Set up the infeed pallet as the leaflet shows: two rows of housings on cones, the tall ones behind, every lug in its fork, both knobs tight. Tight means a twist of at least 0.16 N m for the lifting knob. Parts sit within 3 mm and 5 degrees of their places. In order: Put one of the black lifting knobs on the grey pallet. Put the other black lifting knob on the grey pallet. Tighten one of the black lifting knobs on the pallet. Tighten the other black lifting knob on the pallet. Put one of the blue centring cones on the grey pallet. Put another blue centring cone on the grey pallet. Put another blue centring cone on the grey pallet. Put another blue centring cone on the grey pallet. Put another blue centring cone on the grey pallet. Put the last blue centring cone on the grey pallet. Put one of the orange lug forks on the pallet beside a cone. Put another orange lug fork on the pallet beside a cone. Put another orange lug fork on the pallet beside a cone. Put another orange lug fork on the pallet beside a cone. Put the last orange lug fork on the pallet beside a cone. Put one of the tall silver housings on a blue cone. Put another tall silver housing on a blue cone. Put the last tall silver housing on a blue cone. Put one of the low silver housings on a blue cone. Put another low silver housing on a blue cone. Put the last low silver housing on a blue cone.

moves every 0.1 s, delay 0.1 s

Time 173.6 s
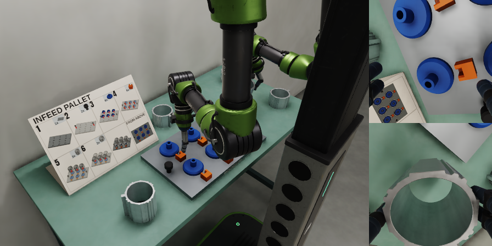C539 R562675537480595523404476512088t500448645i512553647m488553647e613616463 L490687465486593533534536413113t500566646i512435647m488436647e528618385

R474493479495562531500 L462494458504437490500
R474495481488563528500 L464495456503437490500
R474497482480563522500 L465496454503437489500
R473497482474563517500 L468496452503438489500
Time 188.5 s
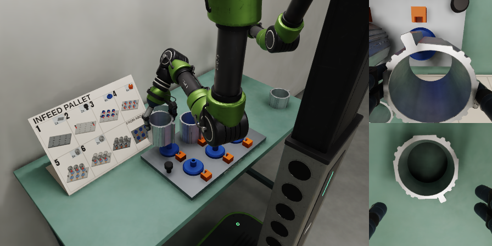C539 R557688610499600499588500452106t500438645i512561647m488561647e589612519 L476673468499600501419500442088t500552645i512448647m488447647e523620397

R505506509 L512507499501517500500
R502502504501501500500
hold
hold
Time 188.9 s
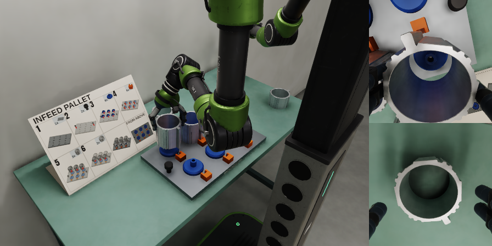C539 R559692615500600500586500449106t500438645i512561647m488561647e589609525 L481676469500600501406500465088t500552645i512448647m488447647e524619392

L501498499500501499500
L501498499
hold
hold
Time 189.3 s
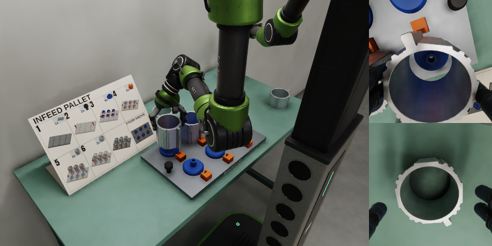C539 R559692616500600500586500449106t500438645i512561647m488561647e589609525 L481677469500600501406500466088t500552645i512448647m488447647e524619392

R500499498
hold
R500499498
L500498498
R500498498
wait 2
R500499498
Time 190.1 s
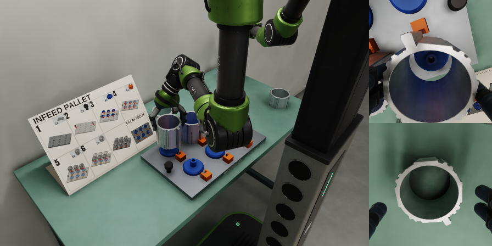C539 R559692615500600500586500449106t500438645i512561647m488561647e589609525 L481677469501600501406501467088t500552645i512448647m488447647e524619392

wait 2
R500502500500501500500t500496500i500504499m500504499 L499502499498500500500
R501507501 L499507500496500499500
R501513501i500504500m500504500 L499515500
R501518500m500502500 L499522500
